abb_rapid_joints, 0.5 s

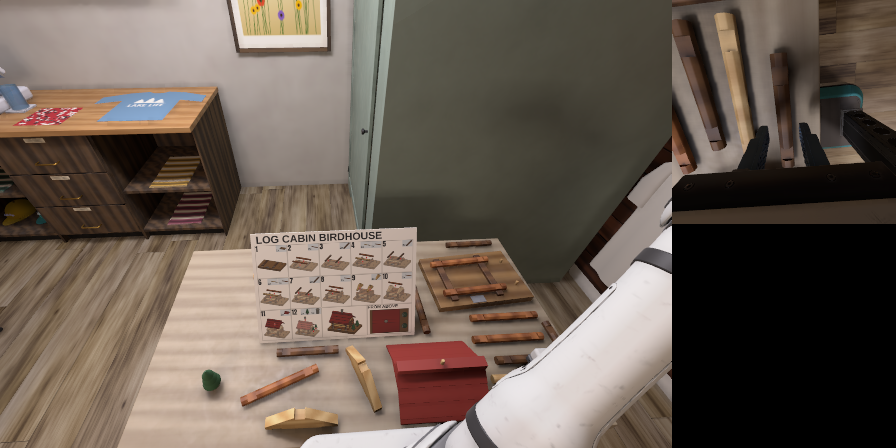R joints 60 36 135 1 9 30, 239 -314 46, 0 0 -100, -100 2 0, 36. Torso joints 615. Base. Head -4 42. Camera 7 145 793, 75 -5 -66, -6 -100 0
MoveAbsJ [60.4,35.7,134.9,1.2,9.5,29.6], vmax, fine, tool0;
g_MoveTo 35.9;
Set_torso [614.5];
Set_base [0.0,0.0,0.0];
Set_head [-3.6,41.6];

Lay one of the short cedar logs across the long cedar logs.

MoveAbsJ [60.4,38.2,134.5,1.1,7.3,30.2], vmax, fine, tool0;
Set_base [-0.1,0.0,0.0];
